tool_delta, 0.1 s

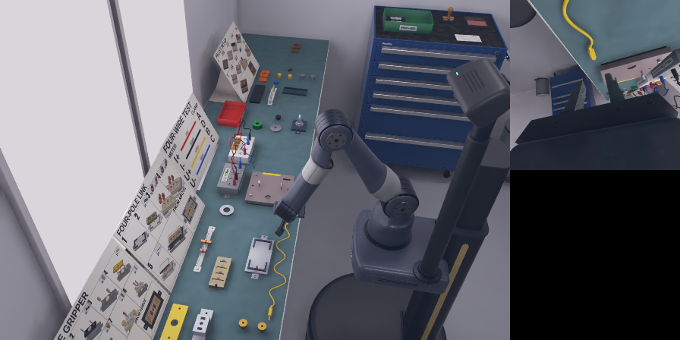R 131 1261 1235, 12 71 70, -99 0 16, 39. Base. Camera 1335, 0 65 76, 100 0 0

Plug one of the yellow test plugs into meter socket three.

R501501503 B500500500
